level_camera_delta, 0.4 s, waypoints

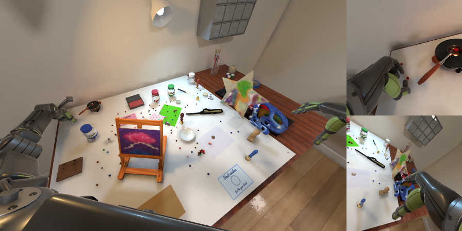R 468 324 245, 1 98 18, -1 -18 98, 96, tips 15 -12 123, 21 106 124, 4 106 125, -13 107 122, -28 104 102. L -652 584 491, 12 98 15, 79 -1 -62, 9, tips 17 -29 107, 18 -64 108, 7 -43 74, -10 -40 66, -21 -39 59. Base. Head 10 48. Camera 592, 0 74 67, 100 0 0

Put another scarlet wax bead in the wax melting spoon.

R500500500500500500500t500500500r500500500 L502510505500501500501t500500499i500500499m500500500r500500500l501500500 B500500500 E500500
